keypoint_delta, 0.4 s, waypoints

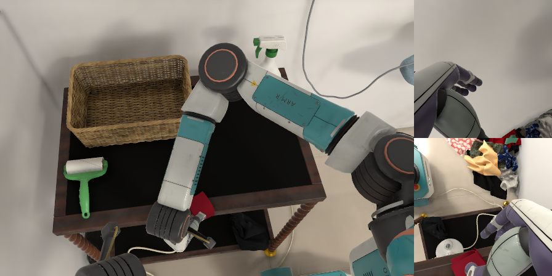R -4 889 250, 46 67 58, -44 74 -50, 23, tips 15 18 122, 15 77 123, 6 36 87, -8 32 78, -18 32 71. L -215 669 55, 0 100 0, 99 0 14, 93, tips 15 10 122, 21 -103 119, 4 -105 123, -13 -106 119, -28 -102 98. Camera 943, 2 87 50, 100 -3 0

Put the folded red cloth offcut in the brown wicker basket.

R524545467432471552457471556t500500500i500495500m500500500r500500499l500500500 L499501499500499499500499500
